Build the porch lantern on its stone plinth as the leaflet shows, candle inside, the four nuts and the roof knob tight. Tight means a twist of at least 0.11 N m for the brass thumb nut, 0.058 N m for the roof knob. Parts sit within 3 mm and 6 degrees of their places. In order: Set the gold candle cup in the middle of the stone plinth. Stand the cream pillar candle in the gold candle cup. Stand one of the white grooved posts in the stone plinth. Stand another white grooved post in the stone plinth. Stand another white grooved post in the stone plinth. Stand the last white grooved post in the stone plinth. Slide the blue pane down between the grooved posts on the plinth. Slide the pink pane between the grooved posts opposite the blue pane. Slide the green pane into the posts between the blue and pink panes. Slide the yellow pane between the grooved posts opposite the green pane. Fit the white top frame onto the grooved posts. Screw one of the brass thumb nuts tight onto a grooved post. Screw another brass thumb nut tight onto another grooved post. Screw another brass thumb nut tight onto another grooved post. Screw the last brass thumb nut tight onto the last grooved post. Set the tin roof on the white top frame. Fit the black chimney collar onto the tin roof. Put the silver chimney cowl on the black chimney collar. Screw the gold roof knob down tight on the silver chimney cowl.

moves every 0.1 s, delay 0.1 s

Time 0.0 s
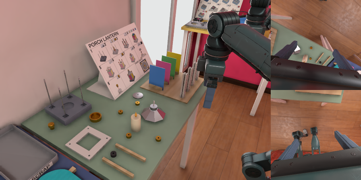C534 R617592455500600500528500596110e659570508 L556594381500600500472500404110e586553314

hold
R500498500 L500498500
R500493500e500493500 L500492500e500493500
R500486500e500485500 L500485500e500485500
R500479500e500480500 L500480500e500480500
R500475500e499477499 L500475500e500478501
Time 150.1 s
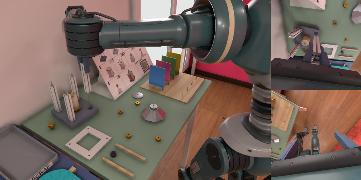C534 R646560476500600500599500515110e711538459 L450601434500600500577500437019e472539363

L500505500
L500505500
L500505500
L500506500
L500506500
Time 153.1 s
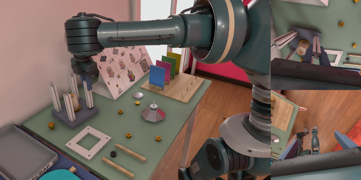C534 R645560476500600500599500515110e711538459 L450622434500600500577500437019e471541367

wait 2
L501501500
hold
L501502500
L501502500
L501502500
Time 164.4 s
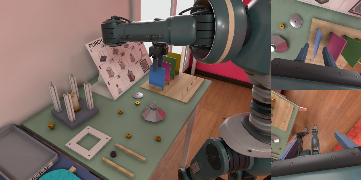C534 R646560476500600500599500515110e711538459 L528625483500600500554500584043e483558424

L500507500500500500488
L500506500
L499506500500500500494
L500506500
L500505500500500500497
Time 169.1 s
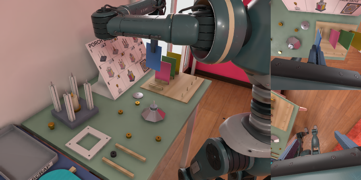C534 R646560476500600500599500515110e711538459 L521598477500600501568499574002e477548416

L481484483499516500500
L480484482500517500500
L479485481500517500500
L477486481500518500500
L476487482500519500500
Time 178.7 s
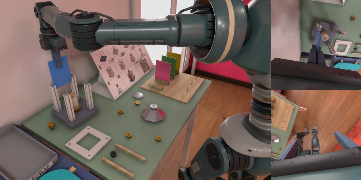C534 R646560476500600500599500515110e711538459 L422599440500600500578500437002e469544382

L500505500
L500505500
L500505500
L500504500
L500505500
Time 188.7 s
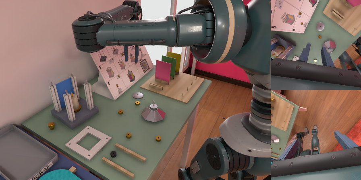C534 R646560476500600500599500515110e711538459 L497601459500600500597500478034e470547389

L514502514500482500500
L514501514500482500505
L514502514500482500500
L514502515501481500500
L514502514501481500500
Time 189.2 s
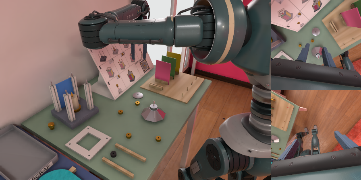C534 R646560476500600500599500515110e711538459 L505602467500600500599500513039e471549400

L514502514500482500500
L514501514500482500500
L514501513500482500500
L514502513500483500500
L513503513500484500500
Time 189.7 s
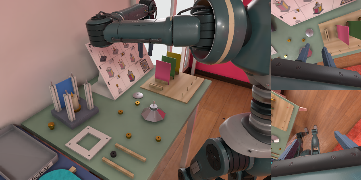C534 R646560476500600500599500515110e711538459 L513603475500600500589500547039e475552410

L512503513500484500500
L512503512500485500500
L512503512500486500500
L512503512501488500500
L512503512501489500500
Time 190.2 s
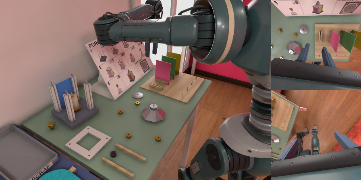C534 R645560476500600500599500515110e711538459 L520604482500600500571500571039e479555419

L512503511500490500500
L512503511500492500500
L511503511500493500500
L510504511500495500500
L510504510500497500500
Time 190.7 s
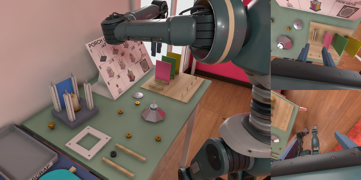C534 R646560476500600500599500515110e711538459 L526606488500600500557500582039e484557426

L510505509
L510506508
L509508508
L508510507
L509512507
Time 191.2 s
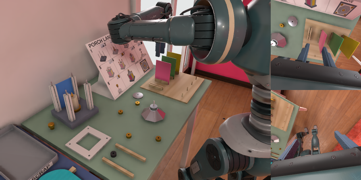C534 R646560476500600500599500515110e711538459 L532609493500600500555500584039e488558432

L508513507
L508515506
L507515506
L506511506
L504507504
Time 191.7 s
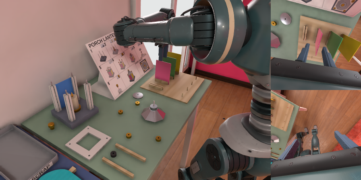C534 R646560476500600500599500515110e711538459 L536617497500600500555500584039e493562436

L502503502
hold
hold
L499502500
L499505499
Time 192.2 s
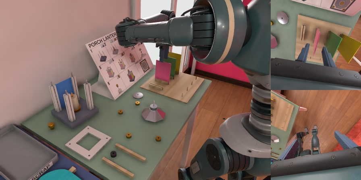C534 R646560476500600500599500515110e711538459 L537619498500600500555500584039e494563437

L500509499
L500510500
L500510501
L500509501
L500508500
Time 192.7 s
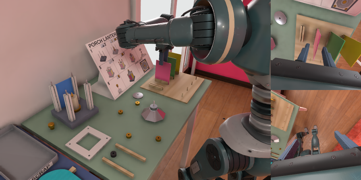C534 R646560476500600500599500515110e711538459 L537624498500600500555500584039e494564436

L500508500500500500497
L500508500501500500507
L500507500501500500495
L500506500
L500506500500500500493
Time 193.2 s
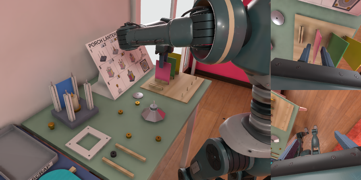C534 R645560476500600500599500515110e711538459 L537628498500600501555500584031e495566436

L500505500
L501504500
L501503500
L500502500
hold
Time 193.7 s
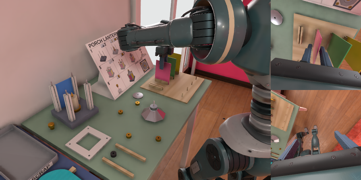C534 R646560476500600500599500515110e711538459 L537630498500600501555500584025e495567436

L500500500500500500503
L500500500
L500500500500500500494
hold
hold
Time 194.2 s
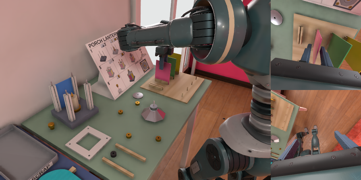C534 R646560476500600500599500515110e711538459 L537630498500600501555500584023e495567436

hold
L500500500500500500478
hold
hold
hold
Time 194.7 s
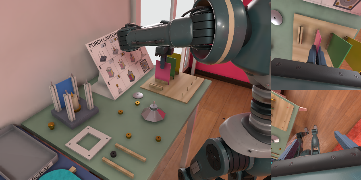C534 R646560476500600500599500515110e711538459 L537630498500600500555500584003e495567436

L500500500
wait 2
L500499500
L500498500
L500497501
L500496501
L501495500
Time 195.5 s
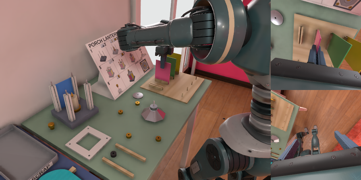C534 R646560476500600500599500515110e711538459 L537630498500600500555500584002e495567436

L501494500
L501494500
L500493500
L500493501
L500493501
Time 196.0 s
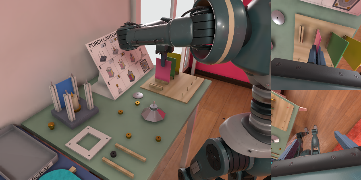C534 R646560476500600500599500515110e711538459 L537627498500600500555500584002e495566436

L500491500
L500490499
L499487497
L497484495
L494480492
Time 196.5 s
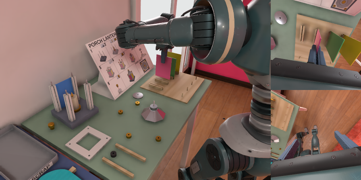C534 R646560476500600500599500515110e711538459 L537621497500600501555500584002e494564436

L492476488
L490475485
L489476483
L489478483
L489482482499501500500
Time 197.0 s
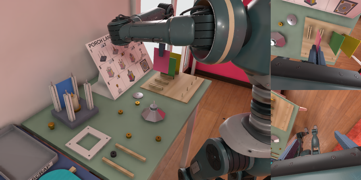C534 R646560476500600500599500515110e711538459 L533609491500600501555499584002e487559430

L488484484499503500500
L488484485500505500500
L487485484500508500500
L486485482499510500500
L485485482499511500500
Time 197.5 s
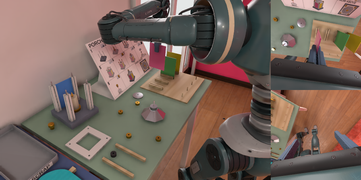C534 R646560476500600500599500515110e711538459 L526599481500600501561500579002e480554422

L484485483500513500500
L483486483500515500500
L483486483500516500500
L482487482499517500500
L480488481499518500500
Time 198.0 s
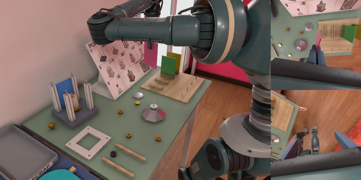C534 R645560476500600500599500515110e711538459 L517591472500600501580500561002e475550411

L480488482500518500500
L480488482500518500500
L480490482500519500500
L479492482500519500500
L479493481499518500500
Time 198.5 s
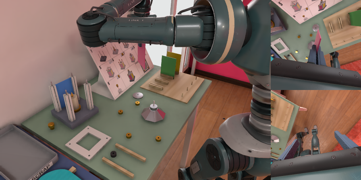C534 R646560476500600500599500515110e711538459 L506585461500600501596500529002e471546396

L479493481499517500500
L479494481500517500500
L478495481500516500500
L479496482500514500500
L478497482500513500500
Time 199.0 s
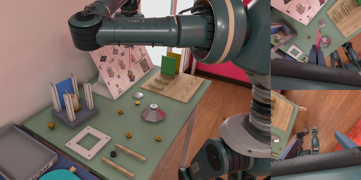C534 R646560476500600500599500515110e711538459 L494581450500600500600500496002e469543381

L475499481500514501500
L473499479500514500500
L472499478500514500500
L471500477500514500500
L470500477500514500500
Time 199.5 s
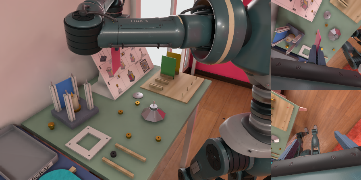C534 R645560476500600500599500515110e711538459 L480580439500600500595500470002e472539366

L469499478499514501500e507497478
L469500480500514501500e506499483
L470501481500513500500
L471500483500511500500
L474500486500508500500
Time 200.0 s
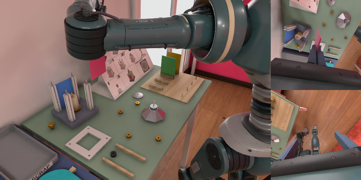C534 R645560476500600500599500515110e711538459 L463580427500600500584500446002e476536354

L477499489500506501500
L479499492499505501500
L481500497
L484502501
L484503503
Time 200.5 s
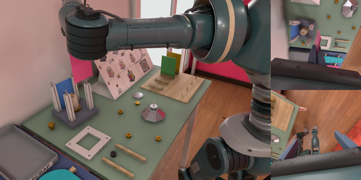C534 R646560476500600500599500515110e711538459 L450580422500600500578500437002e476536353

L484504502
L487506502
L489507502
L493506502
L497505501
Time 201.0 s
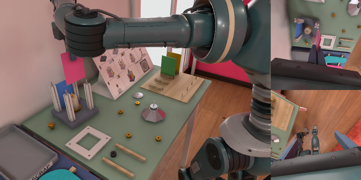C534 R645560476500600500599500515110e711538459 L442583423500600499578500437002e475536356

L499505500
L500505500
L500504501
L500504501
L500503500
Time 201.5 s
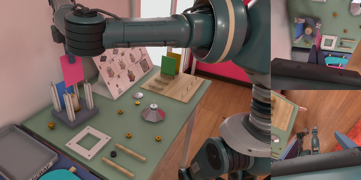C534 R645560476500600500599500515110e711538459 L441586424500600500578500437002e475536357

L501502500
hold
L500500500
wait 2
L500500500501500500500
hold
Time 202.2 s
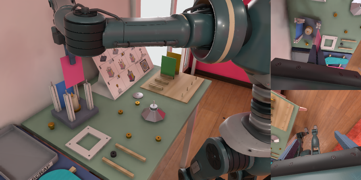C534 R645560476500600500599500515110e711538459 L441587424500600500578500437002e475536357

L501501501
L500502501500501499500
L500502500
L500502500
L500503500
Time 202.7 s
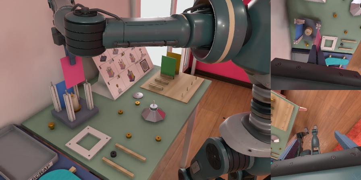C534 R645560476500600500599500515110e711538459 L442588424501600500577500436002e475536357

L500503500
L500504500
L500504500
L500504500e500504499
L500504500
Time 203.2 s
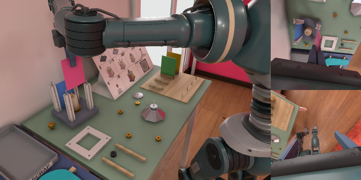C534 R645560476500600500599500515110e711538459 L442590424501600500577500436002e475536357

L500503500
L501503500
L501503500
L500502500
hold
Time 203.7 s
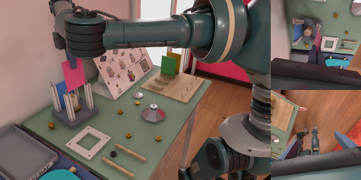C534 R646560476500600500599500515110e711538459 L442592424501600500577500436002e475537357

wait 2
L500500499
hold
L500501500
L500502501
hold
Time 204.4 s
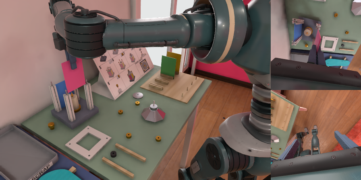C534 R646560476500600500599500515110e711538459 L442592424501600500577500436002e475537356

L500501500
L500501500
L500501500
L500501500
L500501500
